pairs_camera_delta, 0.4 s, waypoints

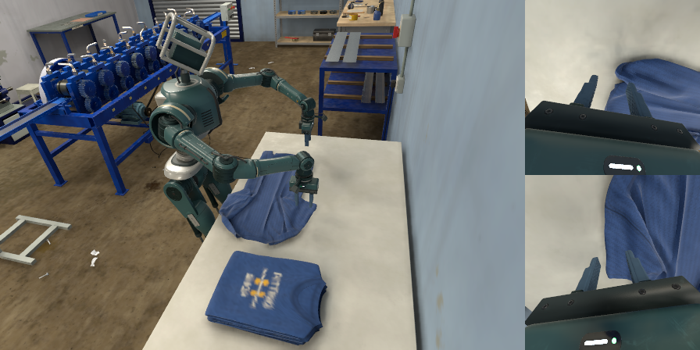R 171 116 1401, 7 81 58, -96 -11 26, 46. L 242 -180 1809, 8 82 57, -28 57 -77, 51. Base. Camera 1817, -7 -81 -58

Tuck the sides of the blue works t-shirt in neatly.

R: position x=+5 y=+13 z=+10 rotation rx=+0.0 ry=-0.2 rz=+0.0 grip=-2 | L: position x=-4 y=+18 z=+4 rotation rx=-0.5 ry=-0.1 rz=+0.3 grip=-4 | base forward=+0 left=+0 turn_left=+0.0
